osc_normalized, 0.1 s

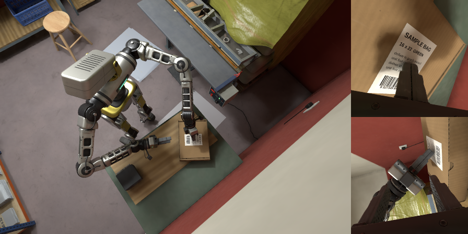R 449 -114 997, 76 64 -10, -9 -5 -99, 65. L 577 -18 919, 41 -34 -85, 65 -54 53, 0. Base. Camera 616 -339 2233, -15 29 -95, 88 47 0

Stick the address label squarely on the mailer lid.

[0.000, 0.000, 0.000, 0.000, 0.000, 0.000, -0.18, -0.032, -0.022, 0.024, 0.000, 0.000, 0.000, 0.91, 0.000, 0.000, 0.000]
